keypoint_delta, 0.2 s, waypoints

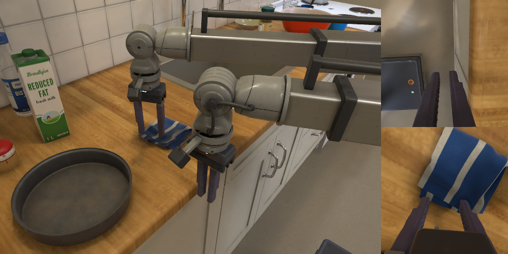R -91 455 598, 2 100 -1, 96 -2 -28, 45. L 45 455 390, 0 100 0, -78 0 62, 14. Camera 1398, 2 59 81, 100 -3 0

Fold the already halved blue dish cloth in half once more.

R500499497503501507498501493 L500500500
